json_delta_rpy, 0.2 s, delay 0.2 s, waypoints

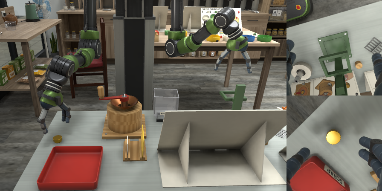R 558 -333 824, 0 0 -100, -82 57 0, 83, tips 0 -51 145, 12 50 147, -12 50 147. L 365 447 990, 0 0 -100, 36 93 0, 126, tips 0 75 145, 12 -74 147, -12 -74 147. Base. Camera 1419 -36 1356, -90 6 -43, 6 100 1

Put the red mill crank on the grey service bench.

{"right": {"position": {"x": -0.5, "y": -1.7, "z": 36.4}, "rotation": {"roll": 0.1, "pitch": 0.2, "yaw": 0.0}, "grip": 0.76, "thumb": {"thumb_x": 0.0, "thumb_y": -5.0, "thumb_z": 0.0}, "index": {"index_x": 0.0, "index_y": 5.0, "index_z": 0.0}, "middle": {"middle_x": 0.0, "middle_y": 5.0, "middle_z": 0.0}}, "left": {"position": {"x": 0.0, "y": 0.6, "z": -0.3}}, "base": {"forward": 0.2, "left": -0.4, "turn_left": 0.0}}
